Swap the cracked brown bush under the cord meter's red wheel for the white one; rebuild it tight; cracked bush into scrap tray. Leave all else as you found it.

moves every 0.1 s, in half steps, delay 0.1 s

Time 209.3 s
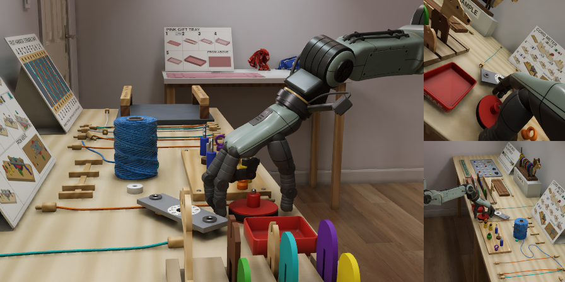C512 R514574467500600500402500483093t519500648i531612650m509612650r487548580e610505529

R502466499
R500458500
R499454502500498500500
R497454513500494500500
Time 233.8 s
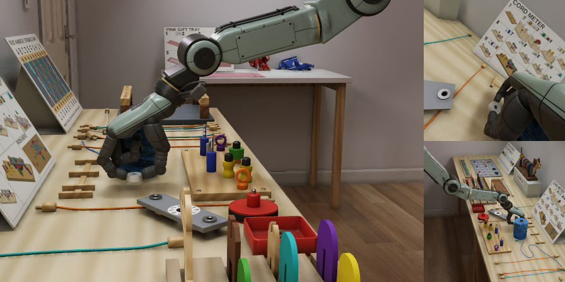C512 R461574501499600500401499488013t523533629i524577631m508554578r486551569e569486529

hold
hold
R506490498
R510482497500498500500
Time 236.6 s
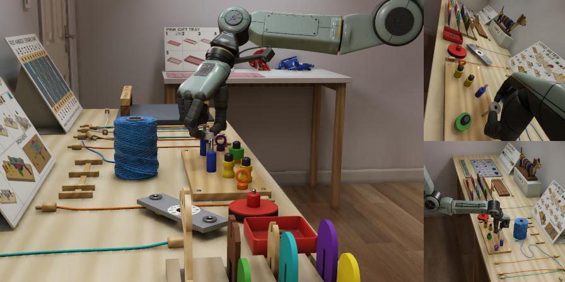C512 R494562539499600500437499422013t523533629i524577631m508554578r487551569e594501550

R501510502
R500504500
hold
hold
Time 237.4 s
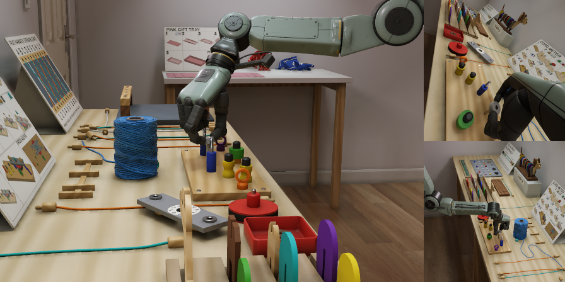C512 R494566539499600500437500422013t523534629i524577630m508554578r487551569e594501551

R499508498
R499508498t501501499i500497499r500499501
R499508498m500499501
R498510499
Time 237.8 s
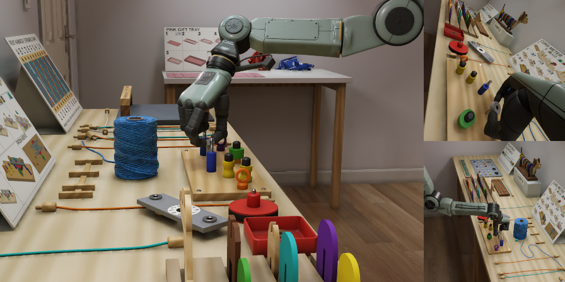C512 R495567539499600500437500422013t523533629i524577630m508554578r487551570e594501551

R498510499t500503499i501496499
R498510499m500500499
R500510500t499503499r500501499
R498510501
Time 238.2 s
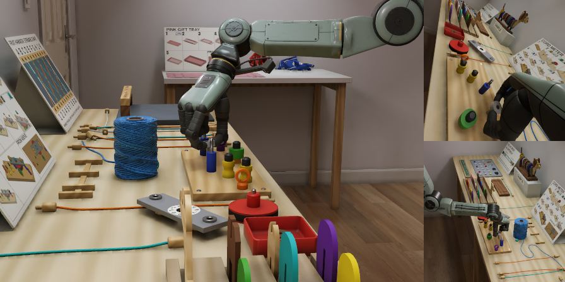C512 R495569539499600500437500422011t524534629i524576630m508553579r487550570e594501550

hold
R496502501
hold
hold
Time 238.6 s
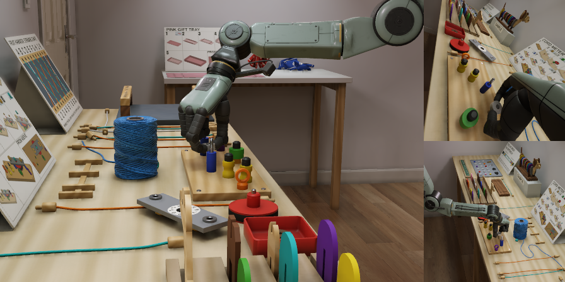C512 R495570539500600500437500422011t524534629i524576630m508553578r487551569e594501550

R494502502
R495504504
R495504504
R494506502
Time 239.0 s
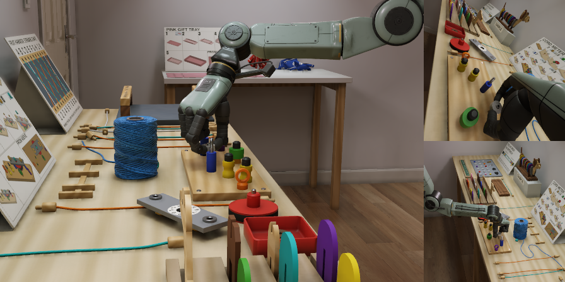C512 R495571539500600500437500422011t524534629i524576630m508553578r487551569e594501551

R494510502
R495512504
R495512504
R494512502
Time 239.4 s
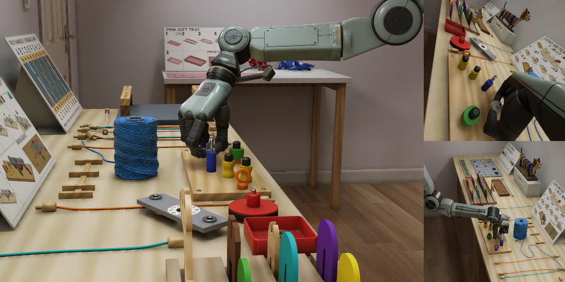C512 R495573539500600500437500422011t525534629i524576630m508553578r487551569e593501551

R494512502
R496510501
R496508501
R496506501
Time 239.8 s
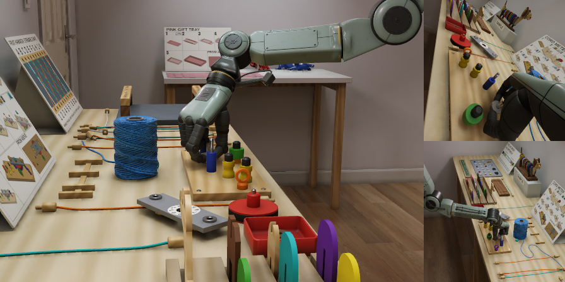C512 R495575539499600500437500422011t525534629i524576630m508553578r487551569e593501551

R496504501
hold
hold
Rt498502499i500497499
Rt499501500i500499500
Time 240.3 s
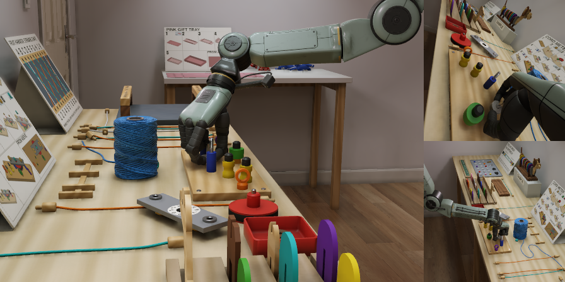C512 R495576539500600500437500422011t525534629i524576630m508553578r487551569e593501551

Rt500499500i500501500
hold
Rt500499500i500501500
R496500501t500499500i500501500
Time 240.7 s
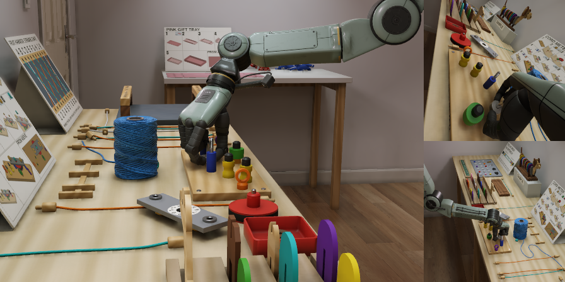C512 R495577539500600500437500422013t525533629i524577630m508553578r487551569e593501551

Rt500497500i500503500
Rt499493499i499508499m500500503r500499503
Rt498490501i499509500m500500507r500499506
Rt498495500i499506500m500499508r500499506
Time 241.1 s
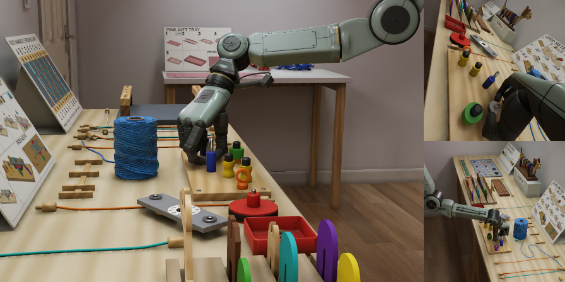C512 R494576539499600500437500422021t524528629i524583630m508553580r487551571e592500551

Rt498499500i499502500m500500507r500499506
Rt499502499m500500505r500498505
hold
hold
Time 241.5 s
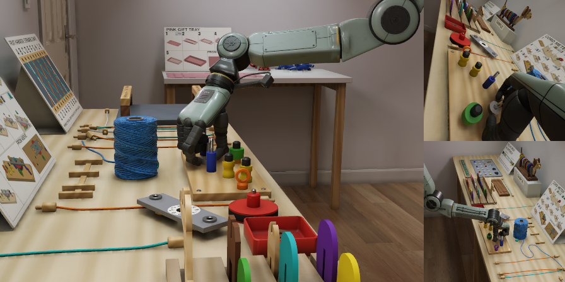C512 R494577539499600500437500422025t522525629i522587630m508552589r487549578e592500551

Rr500500501
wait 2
R500494500
R500486500
R500478500
R502472499
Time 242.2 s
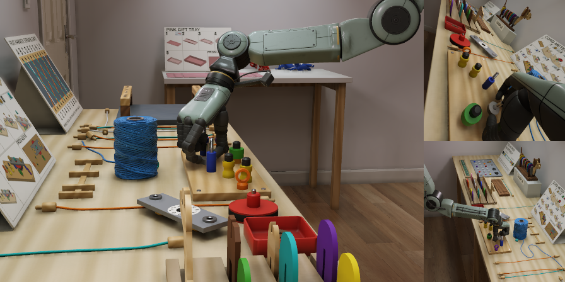C512 R494575539499600500437500422025t522525629i522587630m508552589r487548580e593501551

R502466499
R502462499
R500458500
R500454500
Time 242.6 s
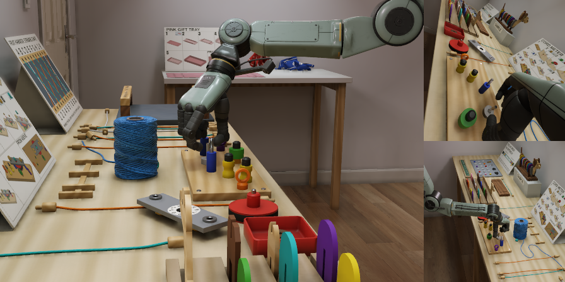C512 R494569539499600500437500422025t522525629i522587630m508552589r487548580e594501551

R501454498
R502458491
R504468478500504500500
R507478467500508500500
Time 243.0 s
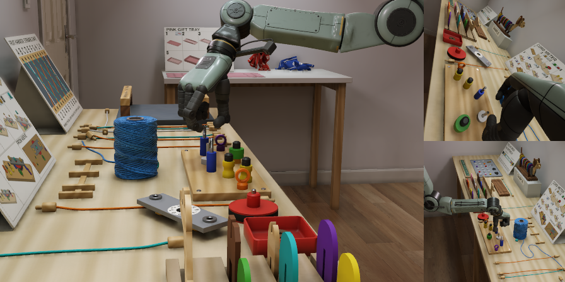C512 R495558538499600500437500422025t522525629i522587630m508552589r487548580e595502550

R509486464499508498500
R509486464499508498500
R508488471500506500500
R506488476500506500500
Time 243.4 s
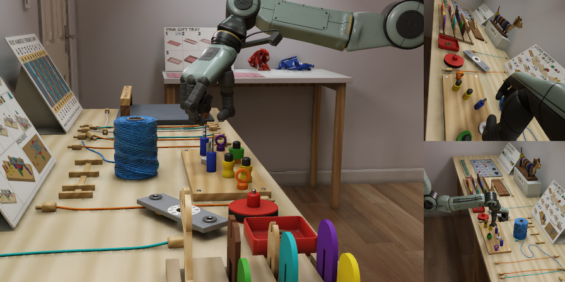C512 R497553530500600500432500427025t522525629i522587630m508552589r487548580e599503547

R504490478498504501500
R504494484498502501500
R502498491500502500500
hold
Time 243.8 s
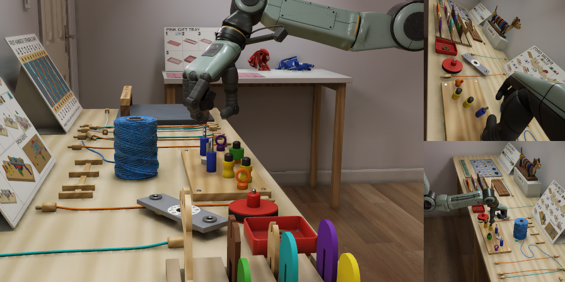C512 R498551526499600500430500429025t522525629i522587630m508552589r487548580e601504546

hold
hold
Rt500500501i500502502m500500501
Rt500494510i500510512m499501514
Rt501481518i501524519m498514538
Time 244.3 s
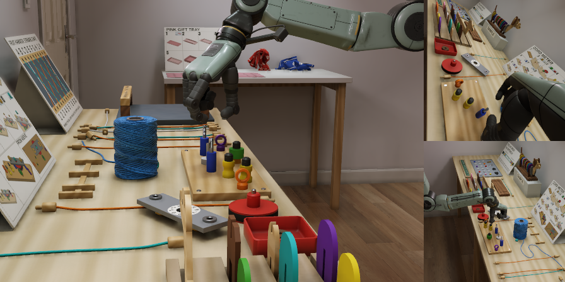C512 R498551525500600500429500429026t522525629i522588631m508552590r487548580e601504546

Rt501468518i506532516m499549555
Rt500470509i508526506m501564544
Rt497482501i507512500m502557521
Rt496491498i504504499m502532503
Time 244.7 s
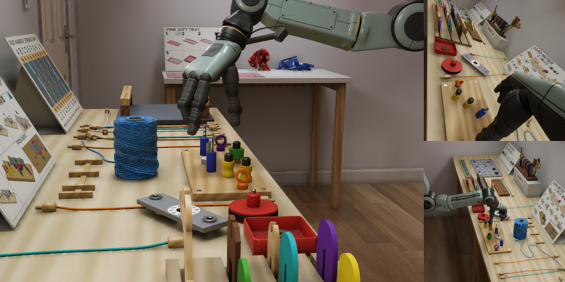C512 R498551525500600500429500429102t523493649i528623650m507605649r487548580e601504546

Rt497496499m501513500
hold
hold
hold
R504500491500502500500t500508501i500497501m500496500
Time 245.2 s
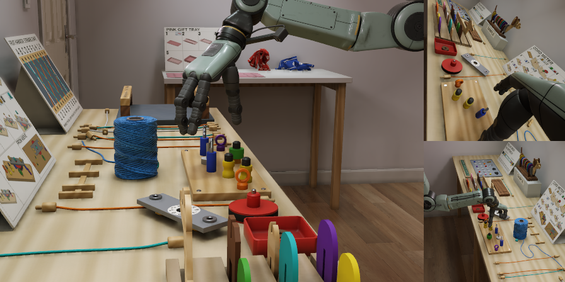C512 R498551525500600500429500429115t519487647i531626649m508626650r487548580e601504546

R505500480500506500500t500510501i500493501m500493500
R507502471500510500500i500490501m500490500
R507502465500510500500t500506500i500490500m500495500
R511500457500512500500t500504500i500497499m500495500
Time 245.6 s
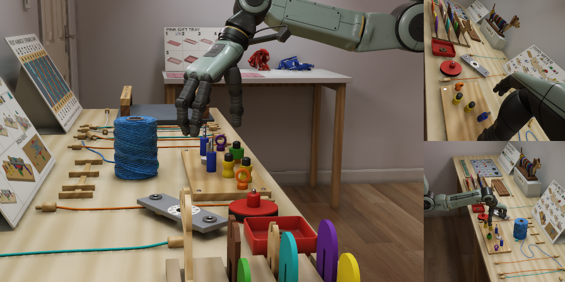C512 R499552522500600500426500432104t520496648i531618651m508619650r487548580e603504545

R514500453500514500500i500497499m500495500
R516500446500516500500t500506501i500499500m500496500r500500499
R516500439501518502500t500501500r500501500
R516504437501518502500r500500501
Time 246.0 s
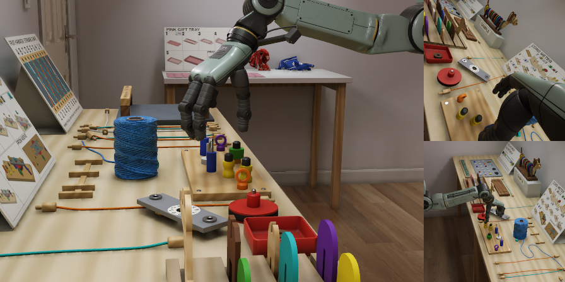C512 R501552511500600500420500441093t520501649i531612650m508613650r487548580e607505542

R513506436498518501500r500500501
R516504437498518501500
R518502439500518500500
R518502439500518500500
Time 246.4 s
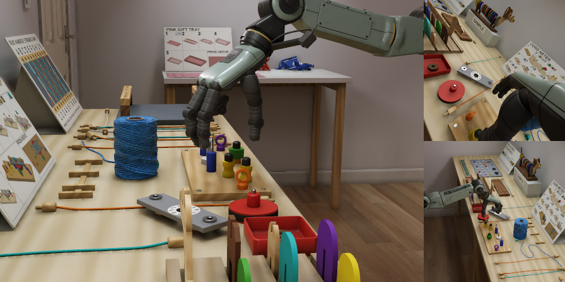C512 R505553497500600500412500453093t520501648i531612650m508613650r487548580e611506539

R516504439498518501500
R519512441498518501500
R519520443500518500500
R521524442500518500500
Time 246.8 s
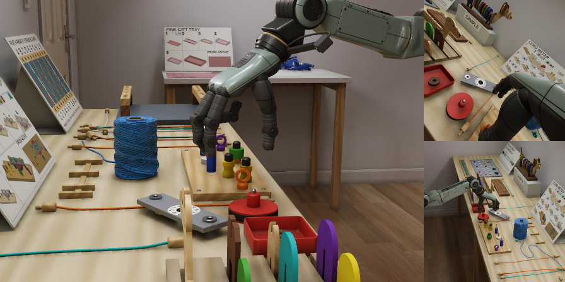C512 R509554483500600500406500466093t520501648i531612650m508613650r487548580e612506536

R522524444500518500500
R520530453500516500500
R514538461500512500500
R506544478498506501500
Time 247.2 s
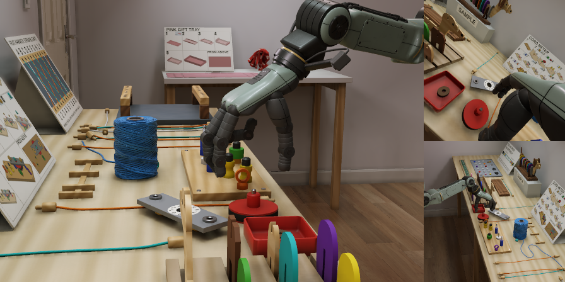C512 R514560471500600501402500480093t520501648i531612650m508613650r487548580e612505532

R502548493
R502546499
R500540500
R501532502
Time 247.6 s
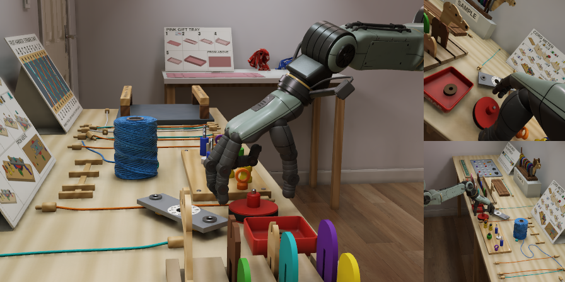C512 R515570468500600500402500483093t520501648i531612650m508613650r487548580e611505530

R501522502
R501512502
hold
R500500500
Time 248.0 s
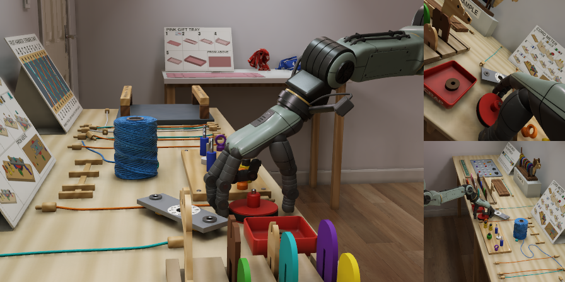C512 R515576468500600500402500482093t520501648i531612650m508613650r487548580e611505530

hold
Rt500503500i500499500m500498500
R499500498t500506500i500495500m500495500
R499502496t500506500i500492500m500491500
R499502496t500506500i500490500m500490500
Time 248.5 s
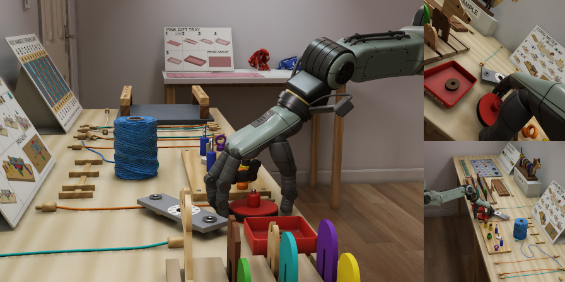C512 R514576468500600500402500482086t520504648i531609650m508609650r487548580e611505530

Rt500506500i500496500m500495500
R500500500t500505500i500496500m500495500
Rt500505500i500499500m500498500r500500499
Rt500514500i499493500m500493499r500500497
Rt501524498i499489499m500488498r500500496
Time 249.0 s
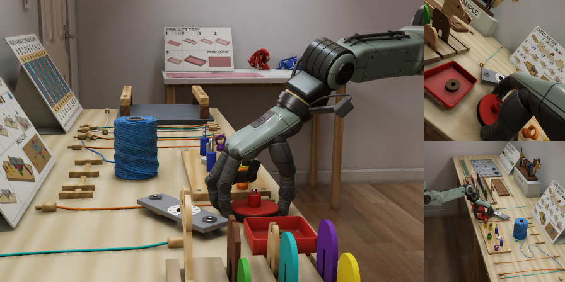C512 R514576468499600500402499482075t520509648i531603650m508604650r487548580e610505530

Rt501526498i499487499m500487498
Rt501527497i499486499m499485498r500500496
Ri499486499
R500492500t501526497r500500497
